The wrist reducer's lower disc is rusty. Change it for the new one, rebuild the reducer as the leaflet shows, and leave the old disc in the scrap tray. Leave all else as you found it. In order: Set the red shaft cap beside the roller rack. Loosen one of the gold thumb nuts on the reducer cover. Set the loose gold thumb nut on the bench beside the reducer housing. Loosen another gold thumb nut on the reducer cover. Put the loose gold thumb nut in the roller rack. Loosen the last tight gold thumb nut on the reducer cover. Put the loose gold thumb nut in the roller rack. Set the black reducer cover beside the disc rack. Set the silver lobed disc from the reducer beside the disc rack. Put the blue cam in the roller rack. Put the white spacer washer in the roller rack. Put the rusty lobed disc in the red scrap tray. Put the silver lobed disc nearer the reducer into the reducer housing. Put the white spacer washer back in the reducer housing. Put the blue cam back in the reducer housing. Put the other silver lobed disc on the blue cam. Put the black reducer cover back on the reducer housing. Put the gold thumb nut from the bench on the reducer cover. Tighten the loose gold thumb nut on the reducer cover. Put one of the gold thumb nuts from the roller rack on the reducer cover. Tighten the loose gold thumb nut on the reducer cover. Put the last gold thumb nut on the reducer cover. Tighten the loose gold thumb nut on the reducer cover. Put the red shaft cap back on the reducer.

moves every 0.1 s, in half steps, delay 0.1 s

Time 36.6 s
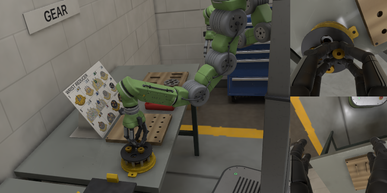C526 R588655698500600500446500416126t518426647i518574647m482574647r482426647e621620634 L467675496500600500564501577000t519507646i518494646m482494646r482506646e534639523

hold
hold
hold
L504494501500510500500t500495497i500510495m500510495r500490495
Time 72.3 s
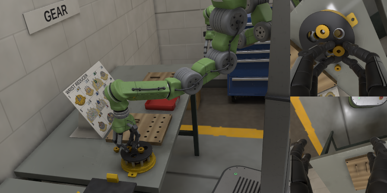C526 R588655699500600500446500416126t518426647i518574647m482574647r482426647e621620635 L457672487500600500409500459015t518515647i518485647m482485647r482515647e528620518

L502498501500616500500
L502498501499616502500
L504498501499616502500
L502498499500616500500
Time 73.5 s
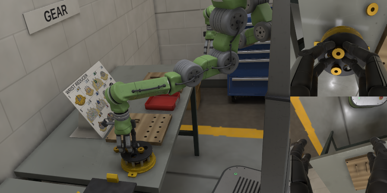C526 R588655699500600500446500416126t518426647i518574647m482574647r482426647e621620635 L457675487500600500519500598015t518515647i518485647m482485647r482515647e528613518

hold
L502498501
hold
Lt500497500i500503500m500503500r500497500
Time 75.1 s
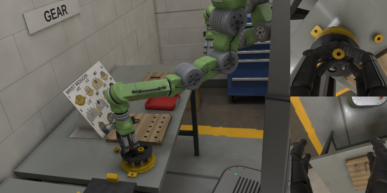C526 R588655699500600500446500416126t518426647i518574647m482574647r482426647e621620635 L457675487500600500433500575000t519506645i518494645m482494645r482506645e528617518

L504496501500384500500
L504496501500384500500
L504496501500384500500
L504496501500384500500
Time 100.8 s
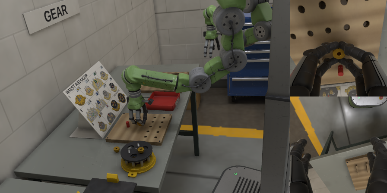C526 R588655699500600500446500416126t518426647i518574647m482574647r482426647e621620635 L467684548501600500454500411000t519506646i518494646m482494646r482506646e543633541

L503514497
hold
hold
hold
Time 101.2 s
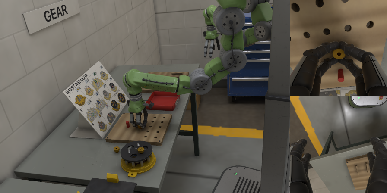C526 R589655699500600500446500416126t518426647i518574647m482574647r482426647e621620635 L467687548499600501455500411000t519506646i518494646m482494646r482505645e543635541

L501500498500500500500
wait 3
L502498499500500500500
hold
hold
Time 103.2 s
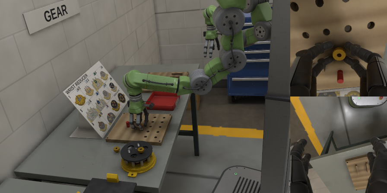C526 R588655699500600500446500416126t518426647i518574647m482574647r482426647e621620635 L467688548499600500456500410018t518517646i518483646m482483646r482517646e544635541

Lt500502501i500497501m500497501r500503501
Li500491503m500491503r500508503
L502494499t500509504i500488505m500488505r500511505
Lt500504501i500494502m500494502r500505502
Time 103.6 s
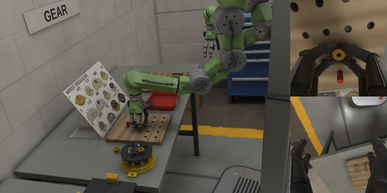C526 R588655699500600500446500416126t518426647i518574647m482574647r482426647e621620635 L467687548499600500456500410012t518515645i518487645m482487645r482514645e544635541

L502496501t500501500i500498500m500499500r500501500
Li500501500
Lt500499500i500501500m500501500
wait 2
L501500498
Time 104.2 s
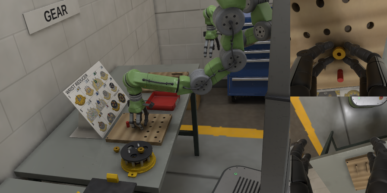C526 R588655699500600500446500416126t518426647i518574647m482574647r482426647e621620635 L467687548499600500456500410019t518517646i518482647m482482647r482518646e544635541

hold
L501500498
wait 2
L502496499i500501500m500501500
L502480499t500498499i500504499m500504499r500497499
L502458499t500494498i500509497m500509497r500492497
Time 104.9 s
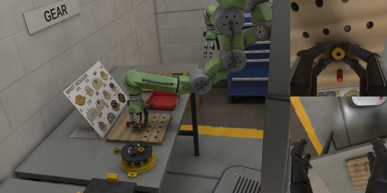C526 R588655699500600500446500416126t518426647i518574647m482574647r482426647e621620635 L467685548499600500456500410018t518517646i518483647m482483647r482517646e543634541

L502432499t500499500i500503499m500503499r500498500
L502416494500508500500t500496499i500507498m500507498r500494498
L504428466498538499500t500502502i500496502m500496502r500503502
L505452433499570498500t500502501
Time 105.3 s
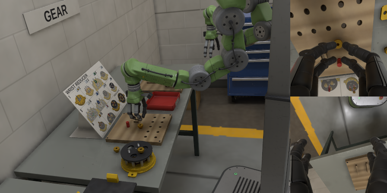C526 R588655699500600500446500416126t518426647i518574647m482574647r482426647e621620635 L467670545499600500445499417008t518513646i518489645m482489645r482512645e542627540

L505474416501588498500
L507488412500596500500
L507496410498598499500i500499500m500499500
L507498410498598499500
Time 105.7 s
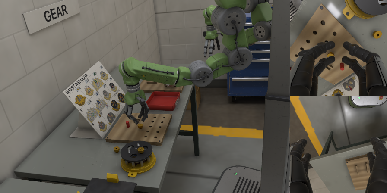C526 R588655699500600500446500416126t518426647i518574647m482574647r482426647e621620635 L468667528500600501407500464016t518516647i518485647m482485647r482515647e543622536

L507496412498596501500
L506496414499596502500
L507496412499598502500
L507496410498598501500
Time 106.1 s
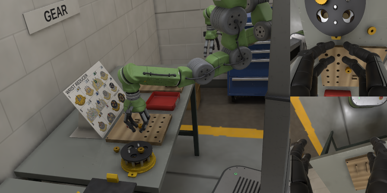C526 R588655699500600500446500416126t518426647i518574647m482574647r482426647e621620635 L469666506500600501411499545016t518516647i518484647m482484647r482516647e542616528

L507496410498596501500
L508500415498594501500
L507508425498584501500
L505516441498566499500
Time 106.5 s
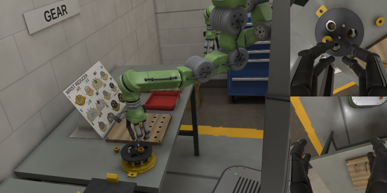C526 R588655699500600500446500416126t518426647i518574647m482574647r482426647e621620635 L470667488500600501460499592016t518516647i518484647m482484647r482516647e539611521

L503510468500538500500
L503502490499512502500
hold
hold
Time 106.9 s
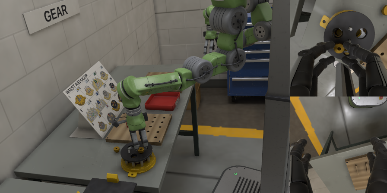C526 R588655699500600500446500416126t518426647i518574647m482574647r482426647e621620635 L470669483500600501476499597016t518516647i518484647m482484647r482516647e538610519

hold
hold
L504516501500502500500e499518502
L503532503498504499500e501526502
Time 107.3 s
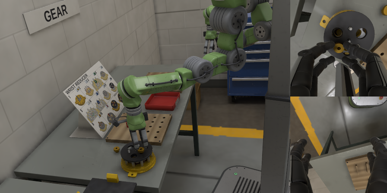C526 R588655699500600500446500416126t518426647i518574647m482574647r482426647e621620635 L470669483499600500476500597016t518516647i518484647m482484647r482516647e538611519

L501530502e501518502
L502518501
L504510501
hold
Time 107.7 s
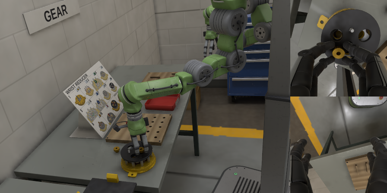C526 R588655699500600500446500416126t518426647i518574647m482574647r482426647e621621635 L470675484500600500478500598016t518516647i518484647m482484647r482516647e539615520

hold
hold
Lt500495500i500505500m500505500r500495500
hold
Lt500495500i500505500m500505500r500495500
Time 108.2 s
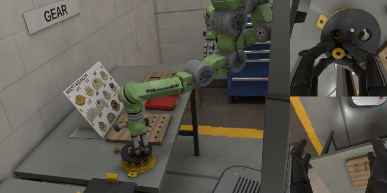C526 R588655699500600500446500416126t518426647i518574647m482574647r482426647e621621635 L470675484500600500478500598012t518514647i518486647m482486647r482514647e539615520

Lt500495500i500506500m500506500r500495500
Lt500495500i500506500m500506500r500495500
L502498499502492501500t500499500i500506500m500501500r500495500
L502500499502452501500t500497499i500505498m500504498r500496499
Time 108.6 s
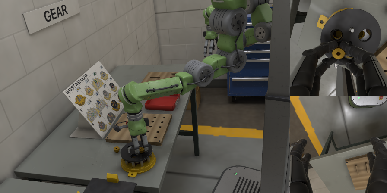C526 R588655699500600500446500416126t518426647i518574647m482574647r482426647e621621635 L470675484500600500477500597003t518509647i518491648m482491648r482509647e539615520

L502500501500412500500t500492497i500511495m500511495r500490495
L502498501500394500500t500487495i500516492m500517492r500485492
L502498501500390500500t500487494i500517492m500518492r500484492
L502496501500390500500
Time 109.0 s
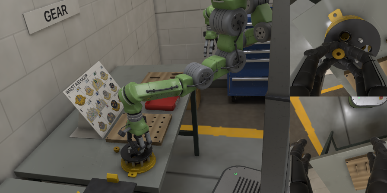C526 R588655699500600500446500416126t518426647i518574647m482574647r482426647e621621635 L470675483500600500422500563000t519507646i518494646m482493646r482506646e538618520

L502496501500390500500i500516492m500517492
L502496501500390500500
L502496501500390500500r500484492
L502496501500390500500
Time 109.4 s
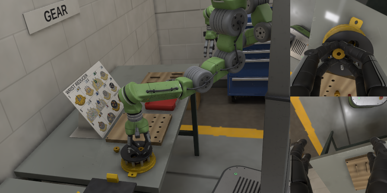C526 R588655699500600500446500416126t518426647i518574647m482574647r482426647e621621635 L470675484500600500404500474000t519506646i518494646m482494646r482506646e538622519

L502496501500390500500
L502496501500390500500
L502496499500390500500
L502496499500390500500
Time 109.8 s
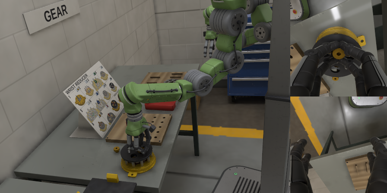C526 R588655699500600500446500416126t518426647i518574647m482574647r482426647e621621635 L470675484500600500446500416000t519506646i518495646m482494646r482506646e538625519

L502496499500390500500
L502496501500392500500
L502496499500390500500
L502496499500390500500
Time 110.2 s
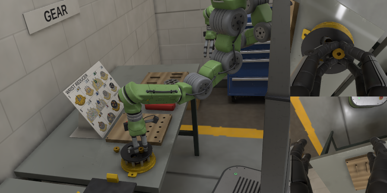C526 R588655699500600500446500416126t518426647i518574647m482574647r482426647e621621635 L470675484500600500527500404000t519506646i518495646m482494646r482506646e537629519

L504496499500390500500
L504496501500390500500
L504496501500390500500e496508499
L504496501500390500500
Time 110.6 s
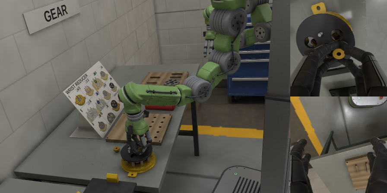C526 R588655699500600500446500416126t518426647i518574647m482574647r482426647e621621635 L470675484500600500590500456000t519506646i518494646m482494646r482506646e536632518

L504496501500390500500
L504496501500390500500
L504496501500392500500
L504496501500392500500
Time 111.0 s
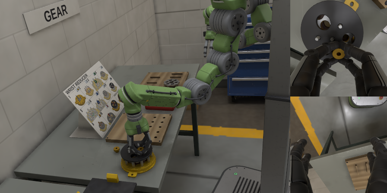C526 R588655699500600500446500416126t518426647i518574647m482574647r482426647e621621635 L470675483500600500593500538000t519506646i518494646m482494646r482506646e536634518

L504496501499398502500
L504496501499436502500
L504496501500478500500
Lt499491496i500514493m500514493r500487494
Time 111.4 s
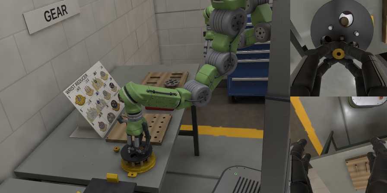C526 R588655699500600500446500416126t518426647i518574647m482574647r482426647e621621635 L470675483500600500555500583000t519506646i518494646m482494646r482506646e535637518

Lt499492496i500512494m500513494r500489495
Li500513494r500488494
Lt499496497i500508496m500508496r500493496
L504492501500508500500t499503499i500498499m500499499r500502499
L504486501500546500500t499508500i500492500m500492500r500508500
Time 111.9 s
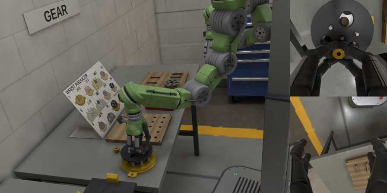C526 R588655699500600500446500416126t518426647i518574647m482574647r482426647e621621635 L470675483500600500556500583000t519507646i518494646m482493646r482506646e535637518

L504480501500588500500t500508501i500491500m500491500r500509501
L504482501500608500500t500508501i500492500m500491501r500508501
L504494501500610500500t500503500i500496500m500496500
L502498501500610500500i500499500m500499500r500501500
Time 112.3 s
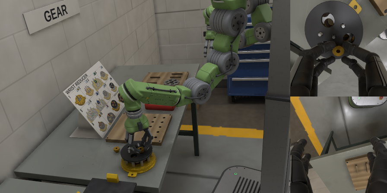C526 R589655699500600500446500416126t518426647i518574647m482574647r482426647e621621635 L471672484500600500598500521016t519516647i518484646m482484647r482516647e535633518

L500498500500610500500t500499500m500501500
L502500501500612500500
L502500499500612500500r500499500
L504498501500610500500
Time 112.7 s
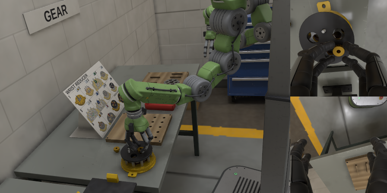C526 R588655699500600500446500416126t518426647i518574647m482574647r482426647e621621635 L470673484500600500586500449015t518516646i518485646m482485647r482516647e536631518

L502496501500608500500
L502498501500610500500
L502498501500610500500
L502498501500610500500
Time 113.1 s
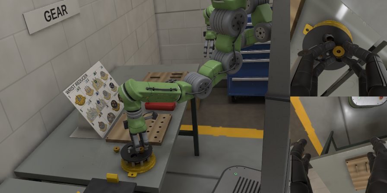C526 R588655699500600500446500416126t518426647i518574647m482574647r482426647e621621635 L470672483500600500508500400015t518515646i518485646m482485647r482515647e537627519

L504498501500610500500
L504498499499610502500
L502498501499610502500
L502498501500610500500
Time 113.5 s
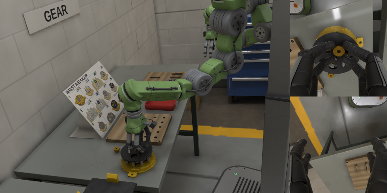C526 R588655699500600500446500416126t518426647i518574647m482574647r482426647e621621635 L470672484500600500439500421015t518515646i518485646m482485647r482515647e537625519

L502498501500610500500
L502498499500610500500
L502498501499610502500
L502498501499610502500
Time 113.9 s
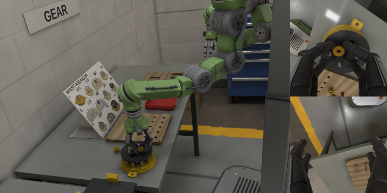C526 R588655699500600500446500416126t518426647i518574647m482574647r482426647e621621635 L470672483500600500400500503015t518515646i518485646m482485647r482515647e538620519

L504498501500610500500
L504498499500610500500
L502500499499612502500
L502508501499610502500
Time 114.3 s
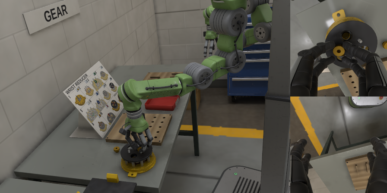C526 R588655699500600500446500416126t518426647i518574647m482574647r482426647e621621635 L470673483500600500437500577015t518515646i518485646m482485647r482515647e538617519

L502514501500602500500
L502510501500564500500
hold
L504500501500502500500
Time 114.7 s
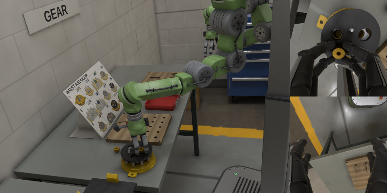C526 R588655699500600500446500416126t518426647i518574647m482574647r482426647e621621635 L470675483500600500481500598015t518515646i518485646m482485647r482515647e538616520

hold
L502498501t500498500i500502500m500503500r500497500
Lt500495500i500504500m500505500r500495500
Li500504500m500505500r500495500
Lt500495500i500505500m500505500r500495500e504476501
